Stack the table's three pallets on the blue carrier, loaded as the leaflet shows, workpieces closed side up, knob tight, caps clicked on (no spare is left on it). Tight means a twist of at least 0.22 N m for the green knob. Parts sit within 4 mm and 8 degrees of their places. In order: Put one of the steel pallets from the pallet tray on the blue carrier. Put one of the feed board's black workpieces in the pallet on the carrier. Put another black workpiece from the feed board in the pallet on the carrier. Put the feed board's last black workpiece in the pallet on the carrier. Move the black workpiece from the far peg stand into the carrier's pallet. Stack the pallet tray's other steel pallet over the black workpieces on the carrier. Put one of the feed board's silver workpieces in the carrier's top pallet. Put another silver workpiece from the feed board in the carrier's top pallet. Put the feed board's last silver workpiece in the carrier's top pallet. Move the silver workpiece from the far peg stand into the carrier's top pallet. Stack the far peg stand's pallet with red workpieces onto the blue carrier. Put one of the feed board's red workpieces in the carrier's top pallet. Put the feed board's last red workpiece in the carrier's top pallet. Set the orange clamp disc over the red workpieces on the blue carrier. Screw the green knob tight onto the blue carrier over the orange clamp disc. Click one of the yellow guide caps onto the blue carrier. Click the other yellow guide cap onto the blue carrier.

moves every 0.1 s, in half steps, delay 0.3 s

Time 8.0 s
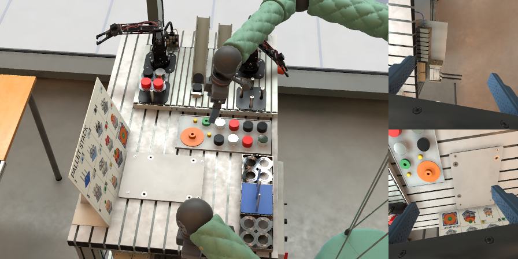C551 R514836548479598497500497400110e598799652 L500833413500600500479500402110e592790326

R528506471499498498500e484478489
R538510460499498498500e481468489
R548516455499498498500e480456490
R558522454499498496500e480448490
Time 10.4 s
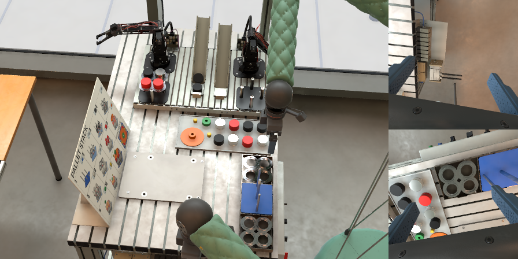C551 R565858534500600500490500400110e592754647 L500833413500600500479500402110e592791326

R462596497499500493460
R462594494499500493472
R469594496498500494500
R478582497499500496500e477558470
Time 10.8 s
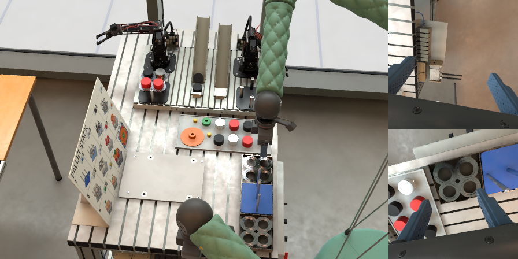C551 R558873534505600499489500401058e588763645 L500833413500600500479500402110e592790326

R487560500
R494536499
R501514502
R503504500
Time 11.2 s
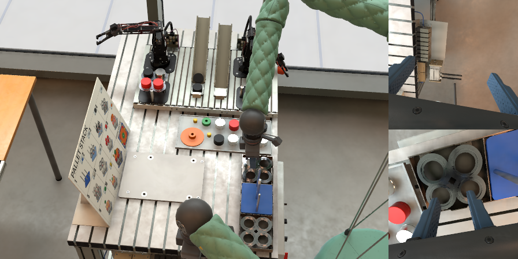C551 R552893532510600500489501401040e582777638 L500833413500600500479500402110e592790326

hold
hold
R501510502
R500524503
R500530503
